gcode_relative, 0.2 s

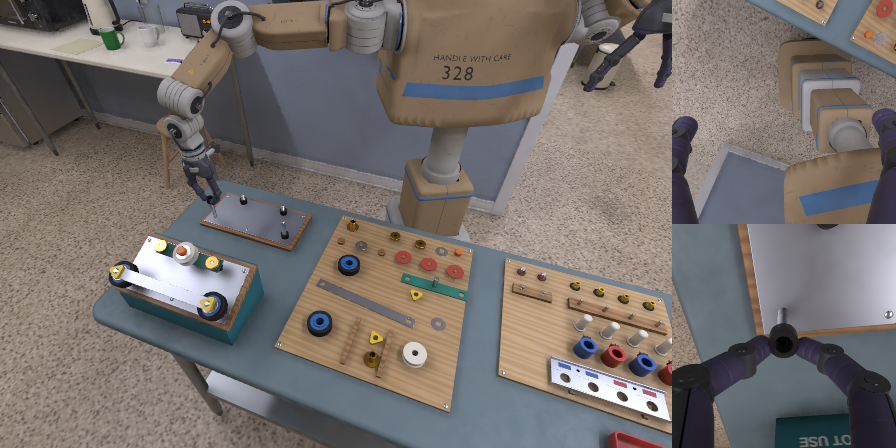R 106 -718 972, 0 0 -100, 57 82 0, 15, tips 0 -16 146, 0 15 147. L 282 200 1341, 0 0 -100, 0 -100 0, 126, tips 0 75 146, 0 -74 147. Base. Camera 915 -449 1653, -70 8 -71, 11 99 0

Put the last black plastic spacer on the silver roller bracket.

T1 G91 G1 X-0.1 Y0.0 Z-4.5 A0.0 B0.0 C0.0 S0.6
